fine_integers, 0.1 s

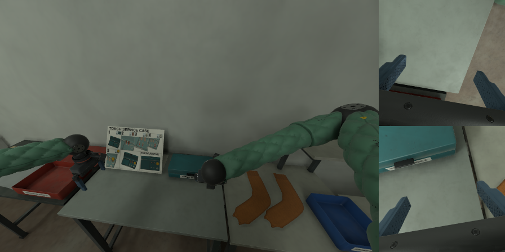R 557 -118 174, 49 -9 -87, -18 -98 0, 108. L 602 460 172, 0 0 -100, -98 18 0, 110. Camera 152 -1 714, 87 -4 -49, -5 -100 0
55678,-11816,17419,29799,-2678,7921,10793,60220,45980,17241,-20079,24128,30,10998

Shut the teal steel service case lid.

done
